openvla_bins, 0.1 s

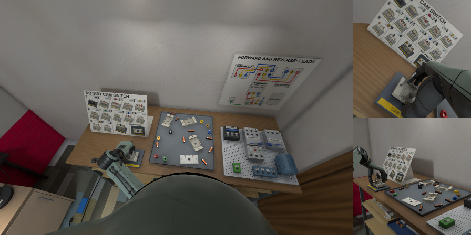R -306 232 899, 1 61 79, 11 -79 61, 70, tips 20 11 149, 31 101 150, 8 101 150, -14 48 80. Base. Camera 884, 0 -61 -79

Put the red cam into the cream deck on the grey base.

128 127 126 128 128 128 156 128 128 128 128 128 128 128 128 128 128 128 128 128 128 128
